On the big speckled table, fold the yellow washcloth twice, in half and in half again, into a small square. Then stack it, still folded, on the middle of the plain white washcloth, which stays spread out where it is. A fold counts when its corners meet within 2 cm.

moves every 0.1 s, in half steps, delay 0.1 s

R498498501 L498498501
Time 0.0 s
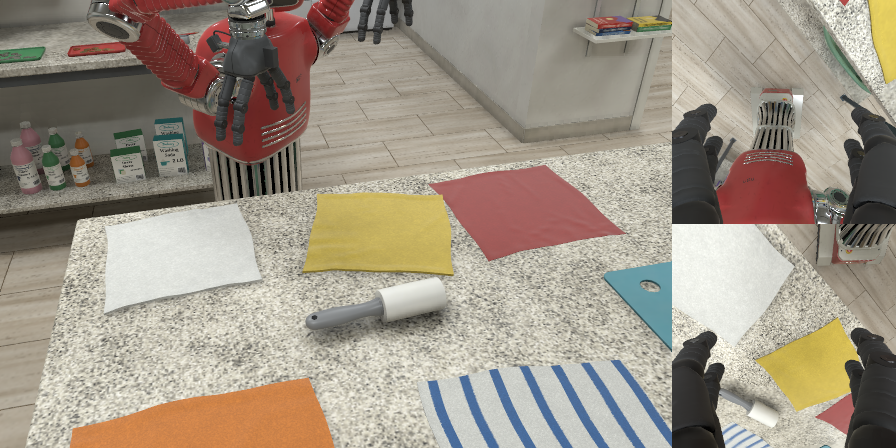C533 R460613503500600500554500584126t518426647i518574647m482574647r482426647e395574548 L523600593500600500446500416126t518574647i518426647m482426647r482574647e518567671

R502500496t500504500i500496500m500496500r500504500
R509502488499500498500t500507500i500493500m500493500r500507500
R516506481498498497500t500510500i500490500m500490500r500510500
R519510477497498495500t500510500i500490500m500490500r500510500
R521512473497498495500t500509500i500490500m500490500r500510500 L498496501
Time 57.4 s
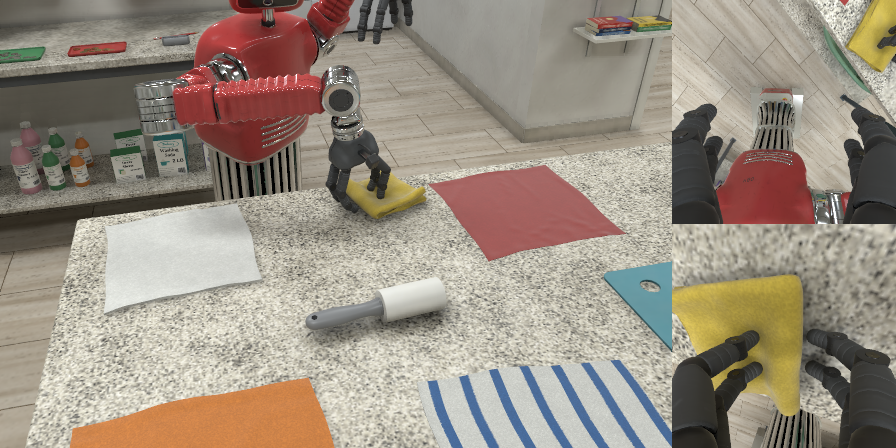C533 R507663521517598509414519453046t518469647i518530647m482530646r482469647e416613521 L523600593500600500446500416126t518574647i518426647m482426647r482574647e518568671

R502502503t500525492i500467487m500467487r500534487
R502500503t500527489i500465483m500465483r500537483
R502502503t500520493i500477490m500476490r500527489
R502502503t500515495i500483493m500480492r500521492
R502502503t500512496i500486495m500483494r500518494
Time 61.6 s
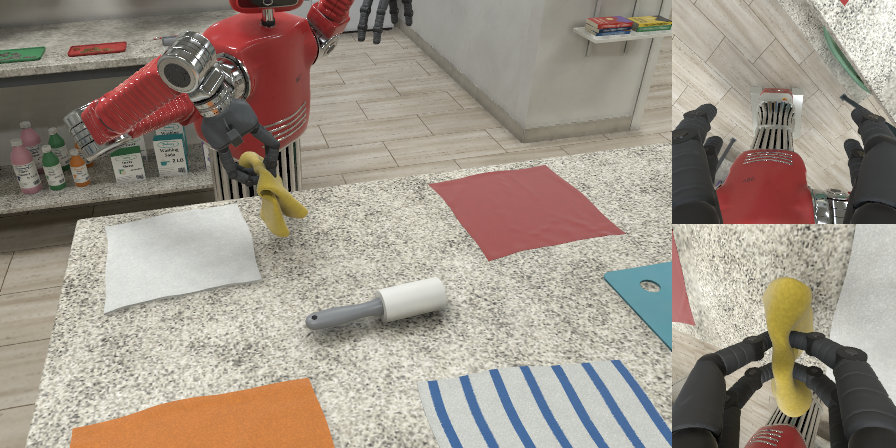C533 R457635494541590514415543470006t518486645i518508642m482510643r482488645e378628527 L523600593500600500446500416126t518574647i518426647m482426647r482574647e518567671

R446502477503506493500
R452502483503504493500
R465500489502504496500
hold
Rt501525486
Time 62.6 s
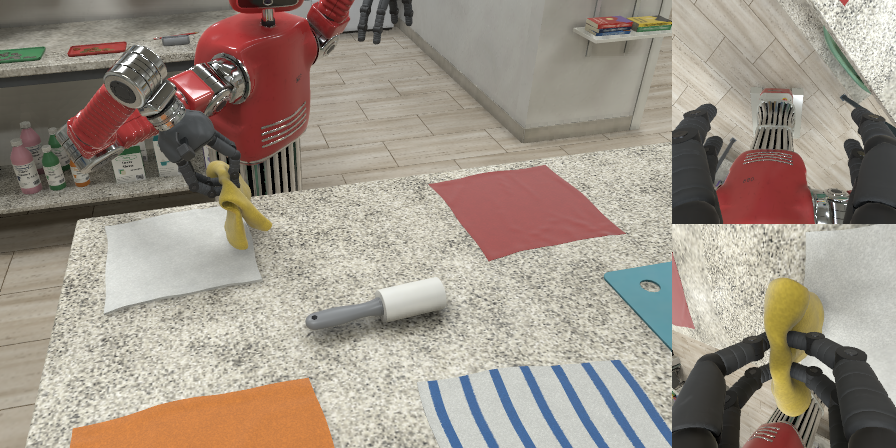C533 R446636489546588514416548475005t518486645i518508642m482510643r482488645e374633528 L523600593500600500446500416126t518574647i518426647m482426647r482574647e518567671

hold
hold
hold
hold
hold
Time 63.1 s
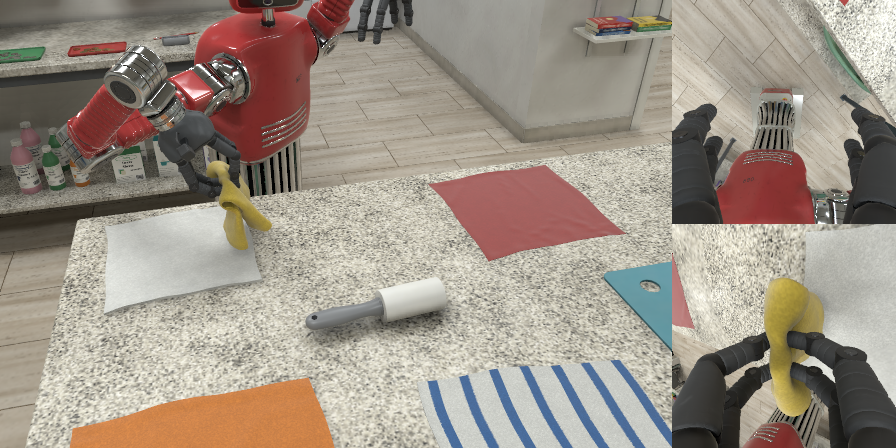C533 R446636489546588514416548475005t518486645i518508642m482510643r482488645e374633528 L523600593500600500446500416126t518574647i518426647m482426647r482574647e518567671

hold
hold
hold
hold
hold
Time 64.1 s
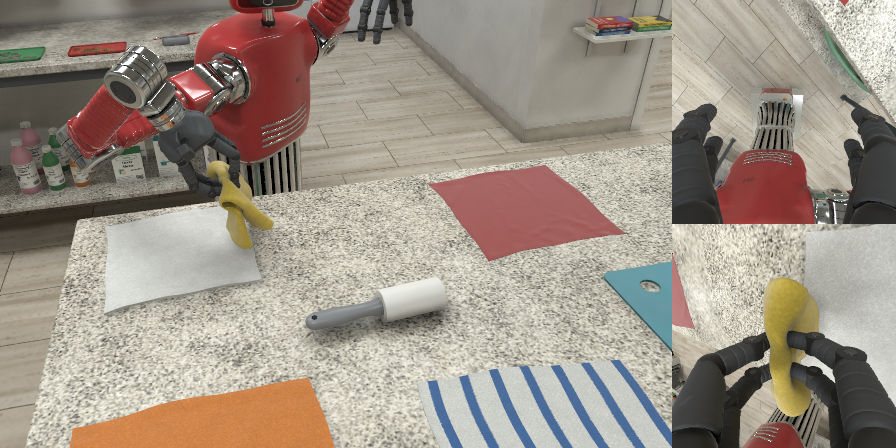C533 R446636489546588514416548475005t518486645i518508642m482510643r482488645e374633528 L523600593500600500446500416126t518574647i518426647m482426647r482574647e518567671

hold
hold
hold
hold
hold
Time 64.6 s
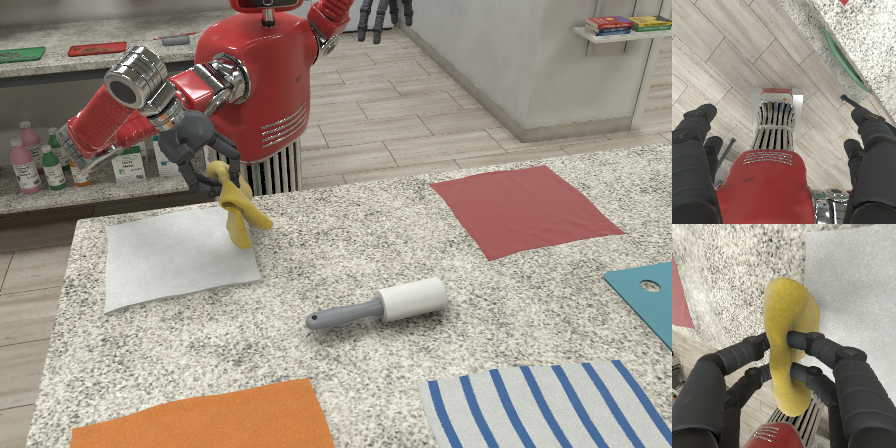C533 R446636489546588514416548475005t518486645i518508642m482510643r482488645e374633528 L523600593500600500446500416126t518574647i518426647m482426647r482574647e518567671

hold
hold
hold
hold
hold
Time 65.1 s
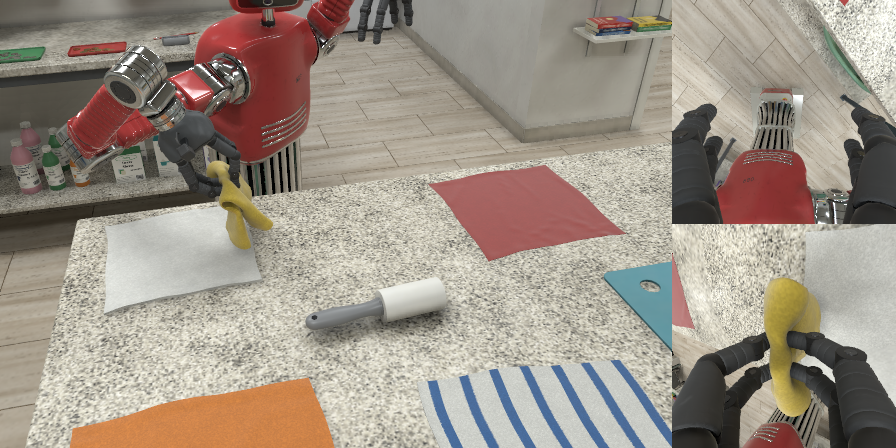C533 R446636489546588514416548475005t518486645i518508642m482510643r482488645e374633528 L523600593500600500446500416126t518574647i518426647m482426647r482574647e518567671

hold
R482492494
R465486489
R451486485501502497500
R448492487
R458500488500500500500
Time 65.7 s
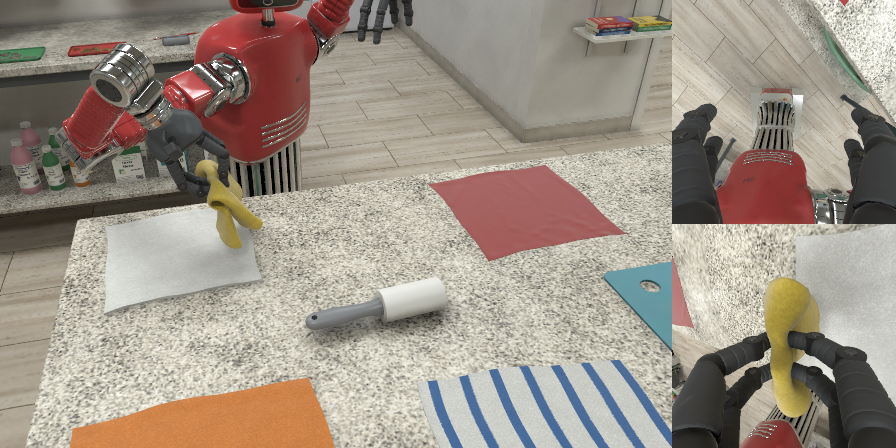C533 R439634487547587514416549475005t518486645i518508642m482510643r482488645e372635529 L523600593500600500446500416126t518574647i518426647m482426647r482574647e518567671

R471506492
R478508495e490502506 Le500502500
R478508495501502502500e488502507
R475510494499502503500e486500508
R466518490498502504500e483504510
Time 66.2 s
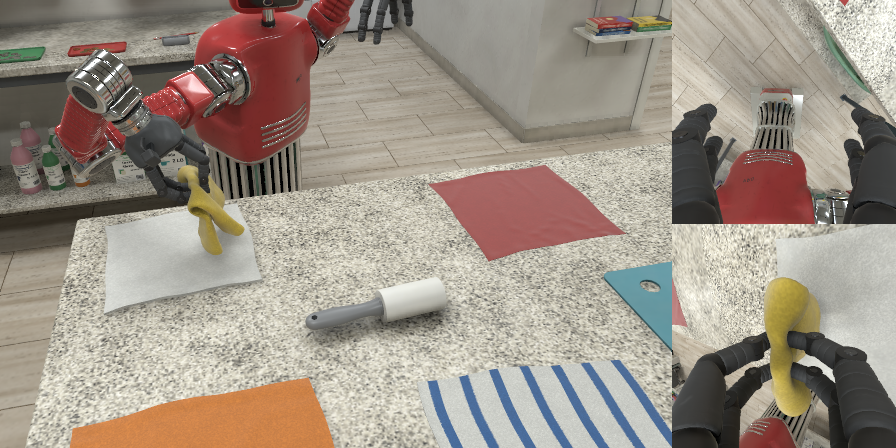C533 R432636485546588514416548475005t518486645i518508642m482510643r482488645e370636530 L523600593500600500446500416126t518574647i518426647m482426647r482574647e518567671

R460530489499500505500e478510514 Le501500502
R460540489498500508500e478514514
R462544491498500508500e480516513
R463542490496502509500e479516515
R464544491496502509500e481512514
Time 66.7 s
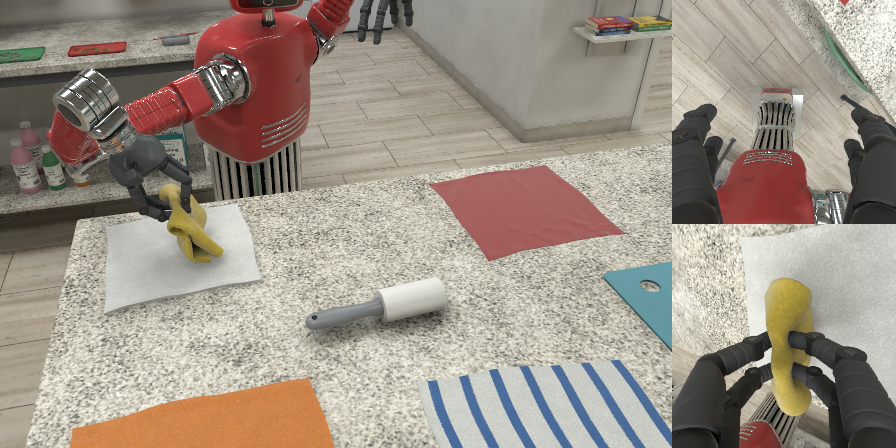C533 R424645482541590513413543474005t518486645i518508642m482510643r482488645e366639533 L523600593500600500446500416126t518574647i518426647m482426647r482574647e519568671

R470544493496500509500e480512513
R475540494498500508500
R480536494498502508500
R484532496498502508500
R486524497498500508500m500468481
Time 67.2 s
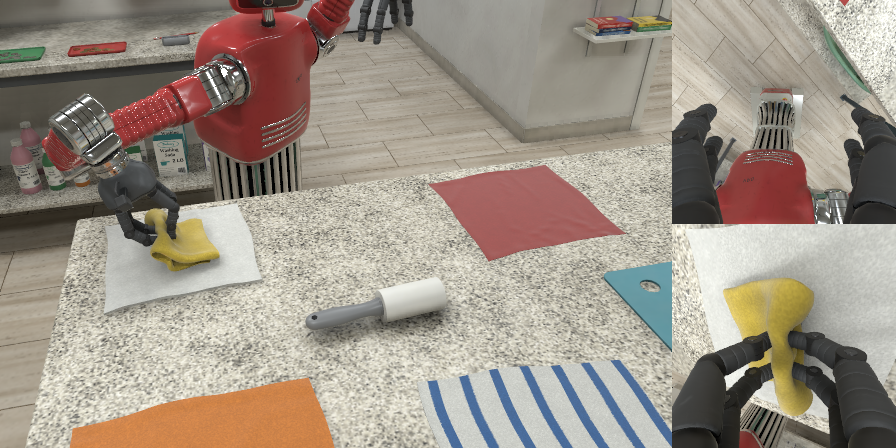C533 R416657480533594510410535473006t518487645i518508643m482510644r482488645e361642537 L523600593500600500446500416126t518574647i518426647m482426647r482574647e519568671

R489518497497500507500
R495512499
hold
hold
R498500501
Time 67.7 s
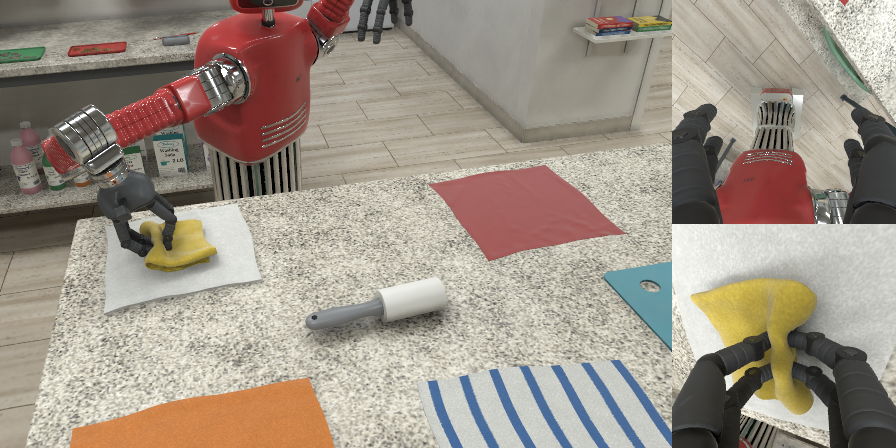C533 R414661479530595509409531472006t518487645i518508643m482510644r482488644e360642537 L523600593500600500446500416126t518574647i518426647m482426647r482574647e518568671

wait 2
R499482503499502498500
R501462506497504495500
R508442509494504490500
R513428513494504487500
R523422519494504487500
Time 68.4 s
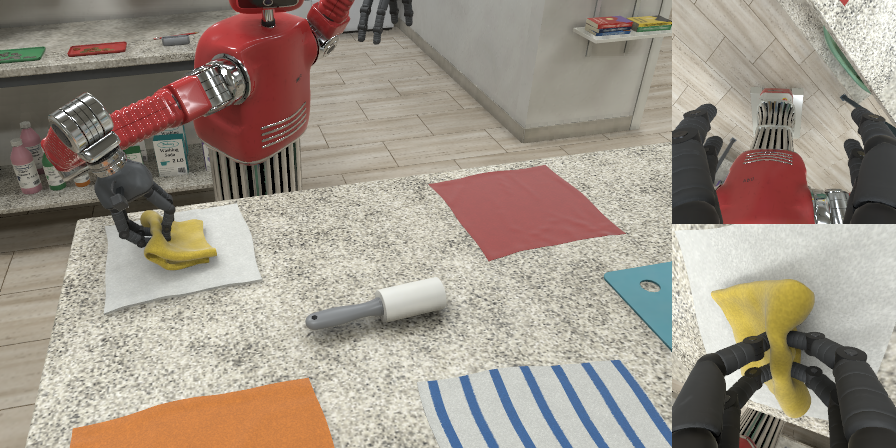C533 R415652481535594505410535473006t518487645i518508643m482510644r482488645e361642536 L523600593500600500446500416126t518574647i518426647m482426647r482574647e518568671

R533424520495504489500e514482489
R544428522495504491500e516474488 Le501496502
R550438524497502495500
R551460523r500534480
R550476516
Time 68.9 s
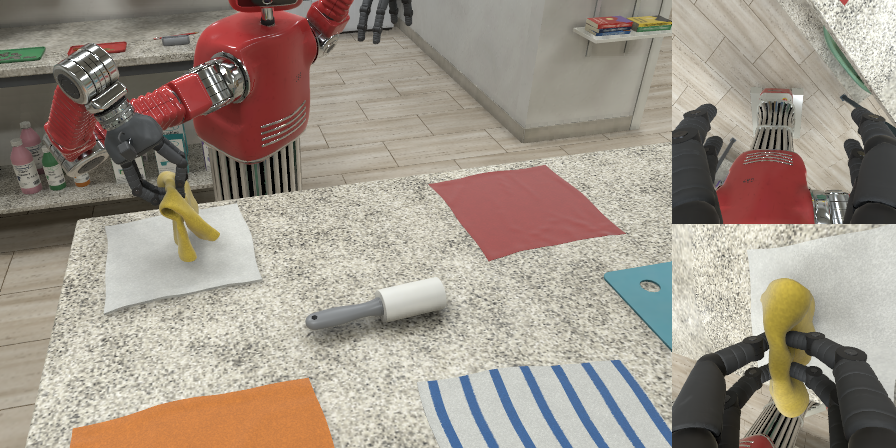C533 R426635486541591501412540474006t518487645i518508643m482510644r482488645e366637533 L523600593500600500446500416126t518574647i518426647m482426647r482574647e519567671

R544490515
R533498512501502497500
R519500507
hold
Rr500534479
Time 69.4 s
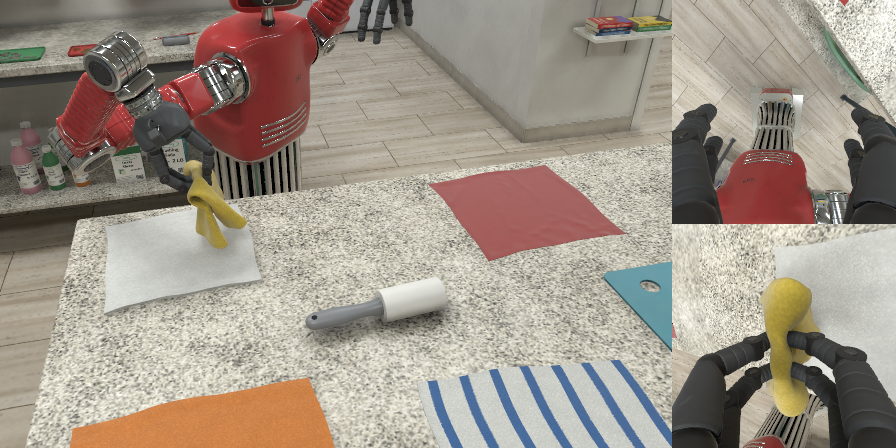C533 R435634488542591501412540474006t518487645i518508643m482510644r482488645e368636531 L523600593500600500446500416126t518574647i518426647m482426647r482574647e519567671

hold
hold
hold
hold
hold
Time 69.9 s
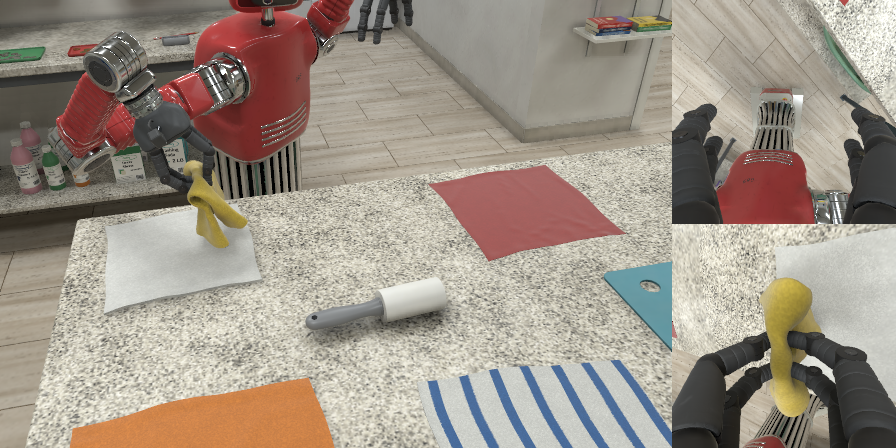C533 R435634488542591501412541474006t518487645i518508643m482510644r482488645e368636531 L523600593500600500446500416126t518574647i518426647m482426647r482574647e519567671

hold
hold
hold
hold
hold
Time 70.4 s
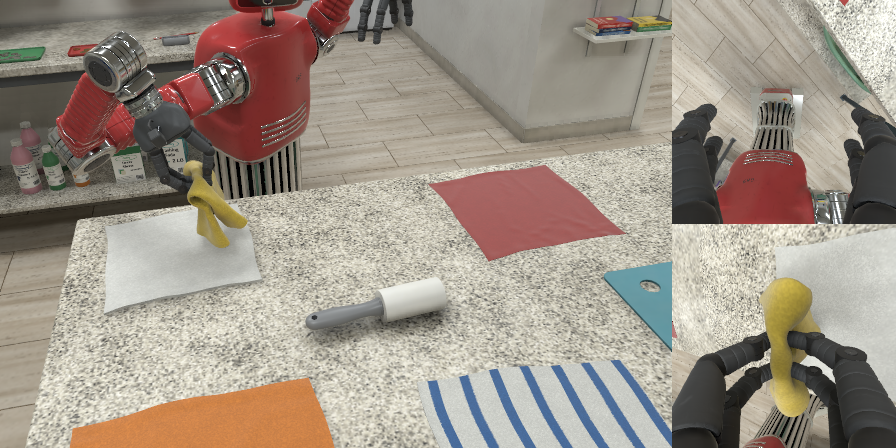C533 R435634488542591501412541474006t518487645i518508643m482510644r482488645e368636531 L523600593500600500446500416126t518574647i518426647m482426647r482574647e519567671

hold
hold
R502500496504498500500
R504502491510496501500
R504502491513496502500
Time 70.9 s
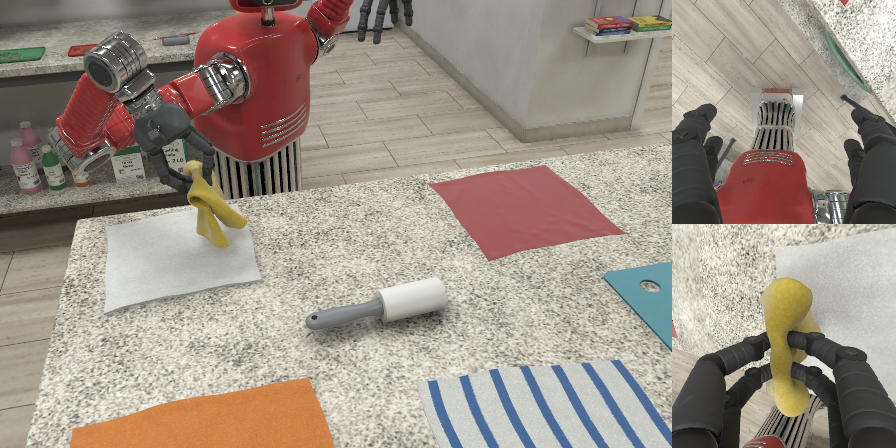C533 R435634488542591503413541474006t518487645i518508643m482510644r482488645e370635531 L523600593500600500446500416126t518574647i518426647m482426647r482574647e519567671

R502500492510496501500
R500504493507496500500
R493512493507498500500
R483520492
R471524492
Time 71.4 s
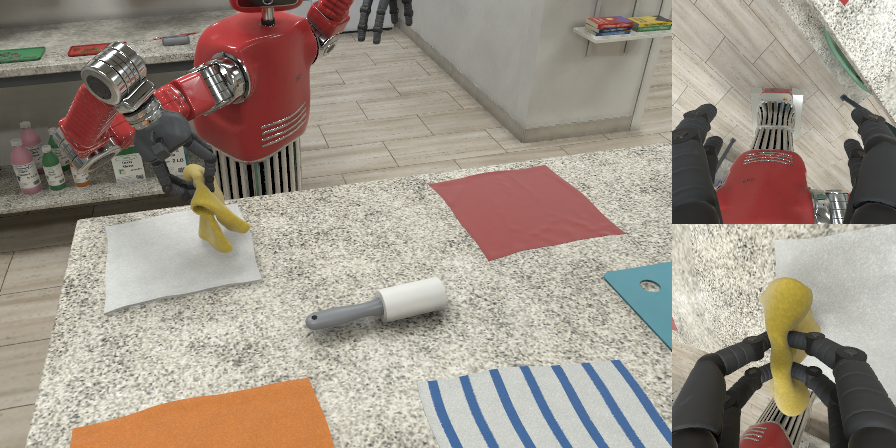C533 R435637486541591512413542474006t518487645i518508643m482510644r482487645e371634530 L523600593500600500446500416126t518574647i518426647m482426647r482574647e519567671

R466526490
R464528491499500503500
R463532490499500505500
R463534490499502505500
R463536490499502505500
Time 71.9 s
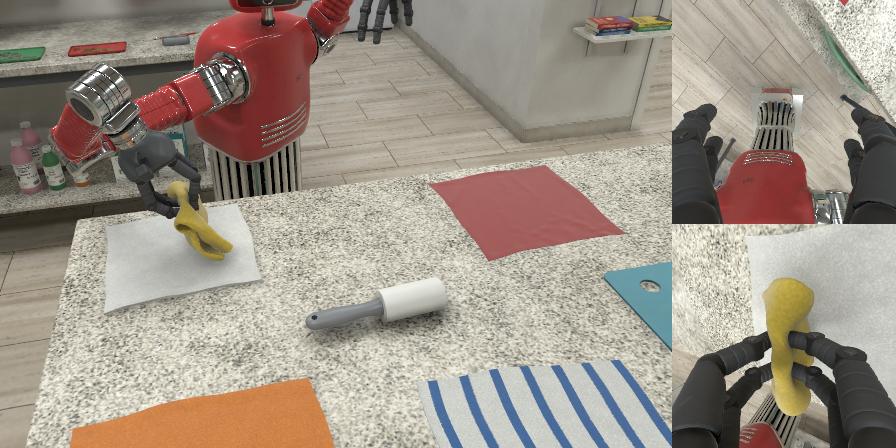C533 R427644483539591512412540474006t518487645i518508643m482510644r482488645e367637532 L523600593500600500446500416126t518574647i518426647m482426647r482574647e519567671

R466534490499500505500
R469534491497500507500
R470532493497500507500
R473530493499502505500
R478526495499502505500
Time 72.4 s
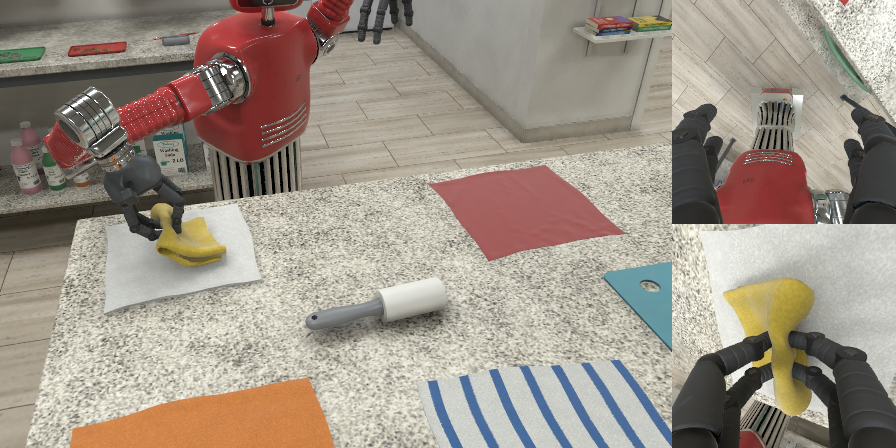C533 R418654481534594510410535473006t518487645i518508643m482510644r482488645e363640535 L523600593500600500446500416126t518574647i518426647m482426647r482574647e519567671

R481522495499500505500
R484518496499500505500
R486514497
hold
hold
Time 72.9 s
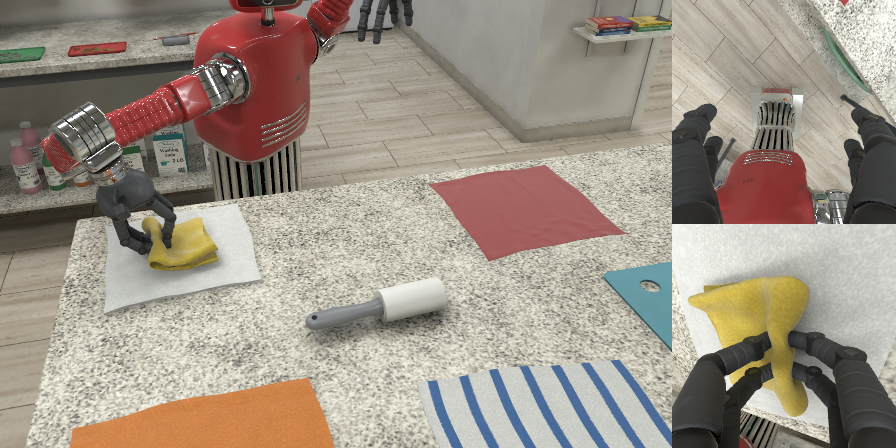C533 R414660479530595509409531473006t518487645i518508643m482510644r482488645e361642537 L523600593500600500446500416126t518574647i518426647m482426647r482574647e519567671

Ri500470482
hold
hold
hold
R500500500
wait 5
Rt500525487
Rt500518491i500479489m500476487r500526486
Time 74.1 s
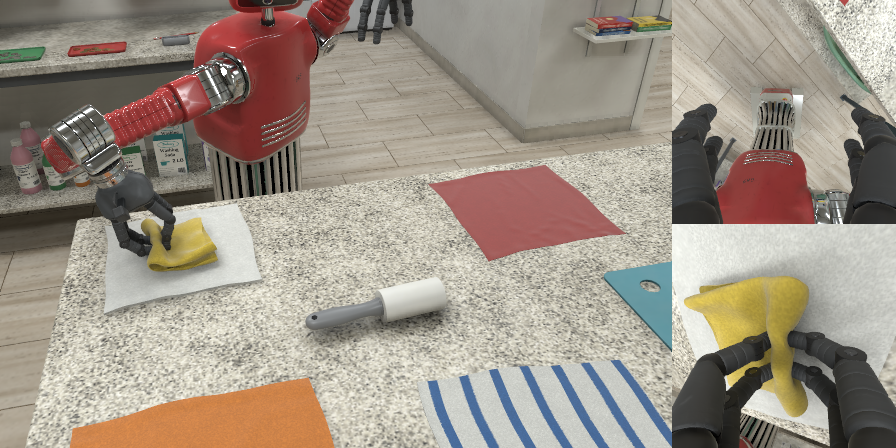C533 R414660479530595509409531473006t518487645i518508643m482510644r482488645e360642537 L523600593500600500446500416126t518574647i518426647m482426647r482574647e519567671

Rt501503498i500497499m500495498r500507497
Rt501491501i500513503m500511502r500491501
Rt501490501i500516503m500514502r500488501
Rt500490501i500516503m500514502r500488501
Rt500495501r500490502
Rt500499500i500502500m500502500
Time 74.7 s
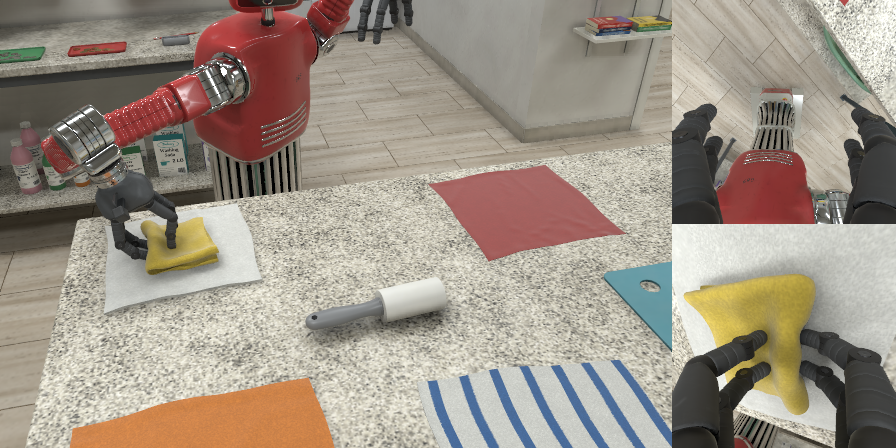C533 R414660479530595509409531473035t519475646i518526647m482525647r482475646e360642537 L523600593500600500446500416126t518574647i518426647m482426647r482574647e519567671

R498498501t500498500i500501500m500501500r500493501
R490492499i500501500m500501500r500499500
R481486495498500501500r500501499
R475468494495502499500t500496500i500504500m500504500r500500499
R474450495489502497500t500498500i500502500m500502500r500501500
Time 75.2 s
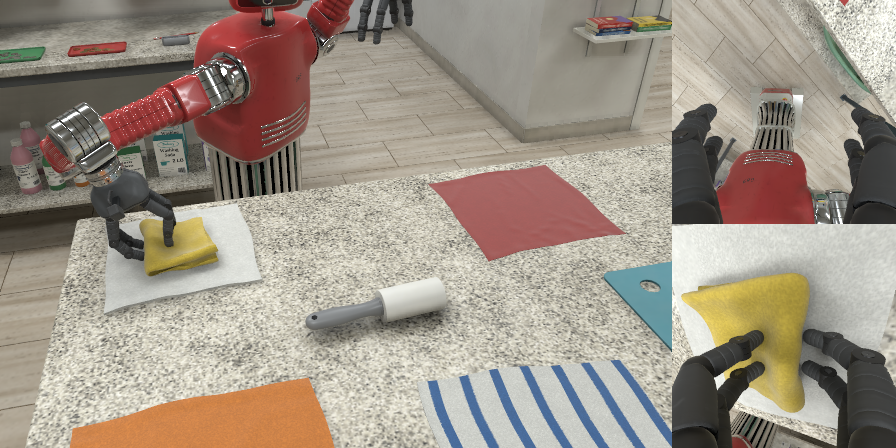C533 R411659478530595508409531473038t519473646i518527647m482527647r482471647e360642537 L523600593500600500446500416126t518574647i518426647m482426647r482574647e519567671

R479430504480506494500t500496500i500505500m500505500r500496500e491498508 Le500502500
R486416511474508492500t500499500i500501500m500502500r500499500e484496512 Le500504500
R492410521471510492500t500496500i500504500m500505500r500496500e483494515
R498410527473510491500t500499500i500501500m500501500r500499500e484488512 Le501498502
R503422528477508493500t500496500i500505500m500504500r500495500e488488512
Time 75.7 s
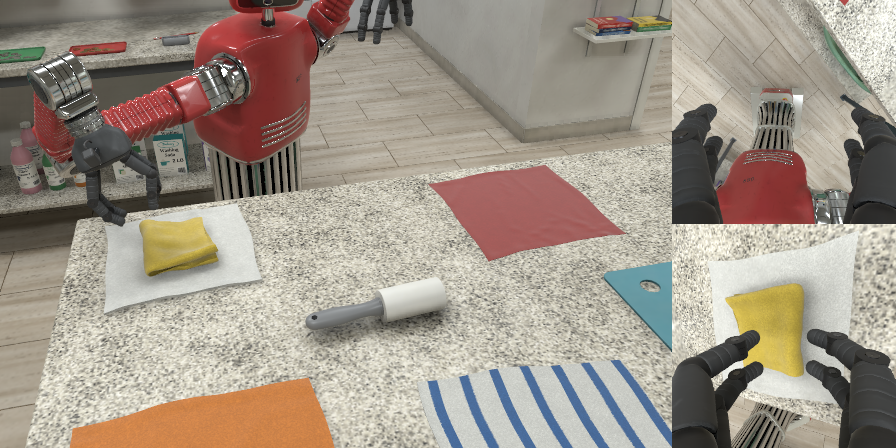C533 R408639480535593487409531473047t519468647i518531647m482532647r482469647e358641539 L523600593500600500446500416126t518574647i518426647m482426647r482574647e519567671

R505436527482506494500t500493500i500507500m500507500r500493500e493488507
R506460517489504497500i500507500r500493500
hold
hold
hold
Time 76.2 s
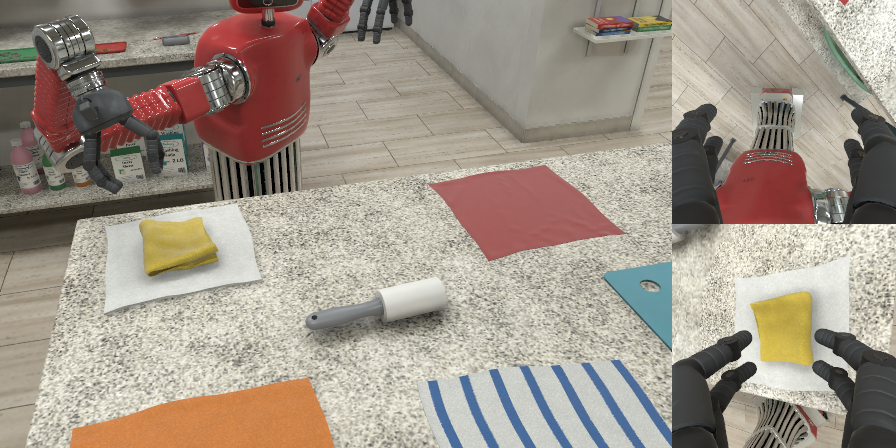C533 R409629484537589475409530473061t519461646i518538647m482539647r482462647e356639540 L523600593500600500446500416126t518574647i518426647m482426647r482574647e519568671

R498498501
hold
hold
hold
hold
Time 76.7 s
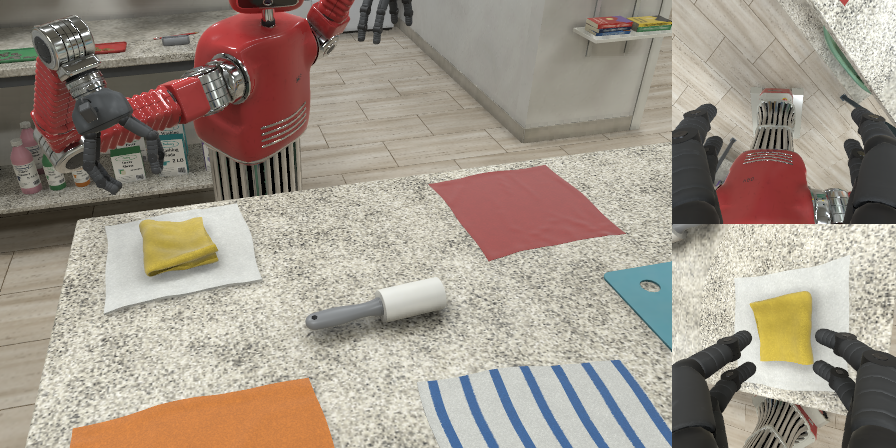C533 R409629484537590475409531473061t519461646i518539647m482539647r482461647e356639541 L523600593500600500446500416126t518574647i518426647m482426647r482574647e519568671

hold
hold
hold
hold
hold
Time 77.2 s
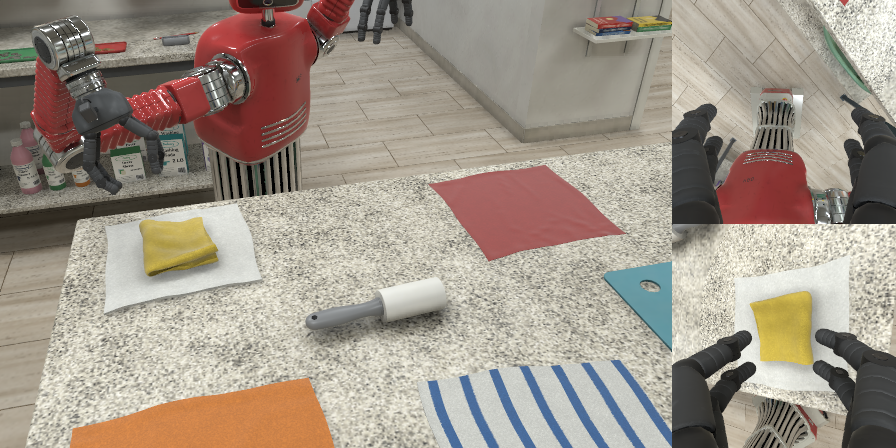C533 R409629484537590475409531473061t519461646i518539647m482539647r482461647e356639541 L523600593500600500446500416126t518574647i518426647m482426647r482574647e519568671

done
